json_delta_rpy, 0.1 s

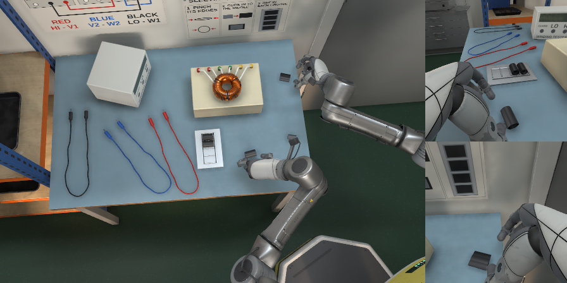R 796 -248 42, 43 40 -81, 68 -74 0, 27, tips 15 21 122, 16 81 123, 7 47 80, -11 43 71. L 632 58 45, 49 -18 -85, -35 -94 0, 28, tips 15 -20 122, 17 -81 124, 7 -47 80, -11 -43 71. Base. Camera 394 354 1382, 26 -15 -95, -56 -83 -2

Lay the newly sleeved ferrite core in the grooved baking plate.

{}
